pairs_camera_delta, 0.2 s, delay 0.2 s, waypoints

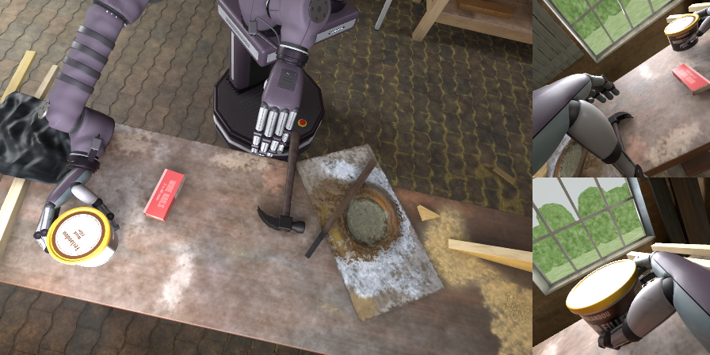R -379 127 659, 42 90 9, -76 40 -51, 97, tips 13 -10 140, 20 103 140, 3 100 140, -13 95 136, -27 99 121. L -6 -116 699, -21 53 82, 18 -80 57, 114, tips 16 34 133, 21 -118 135, 4 -118 135, -13 -119 131, -29 -120 112. Camera 757, 10 -42 -90

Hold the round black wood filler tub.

R: position x=+0 y=-1 z=-4 rotation rx=-0.2 ry=+0.0 rz=+0.0 grip=-15 thumb thumb_x=+7 thumb_y=+32 thumb_z=+1 index index_x=+0 index_y=-21 index_z=+1 middle middle_x=+0 middle_y=-11 middle_z=+0 ring ring_x=+0 ring_y=-2 ring_z=+0 | L: position x=+0 y=-1 z=+0 rotation rx=+0.1 ry=-0.7 rz=+0.1 thumb thumb_x=+0 thumb_y=+0 thumb_z=+0 index index_x=+0 index_y=+0 index_z=+1 middle middle_x=+0 middle_y=+0 middle_z=+0 ring ring_x=+0 ring_y=+1 ring_z=+0 little little_x=+0 little_y=+0 little_z=+0
